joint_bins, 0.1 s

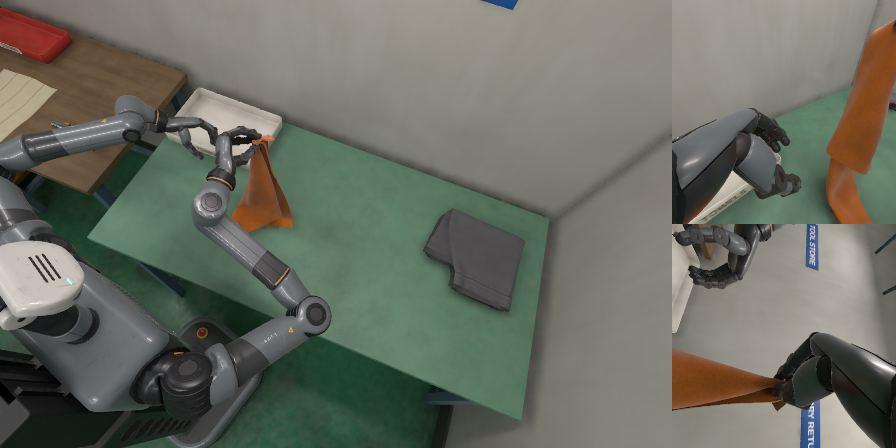R joints 62 34 -52 121 -6 -70 8, 585 52 407, 94 -18 -28, 29 87 41, 0, tips 17 36 124, 24 53 125, 6 53 125, -13 47 121. L joints 24 93 -19 118 105 -40 36, 570 249 233, -1 -59 -81, -99 10 -6, 46, tips 17 -16 124, 26 -78 125, 6 -78 125, -15 -77 121. Torso joints 606. Base. Camera 198 -420 1162, 39 20 -90, 59 -81 8

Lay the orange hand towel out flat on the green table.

126 127 127 121 124 136 130 0 128 128 128 128 128 128 128 128 128 128 128 128 133 126 122 129 114 125 134 120 128 128 128 128 128 128 128 128 128 128 128 128 128 128 128 128
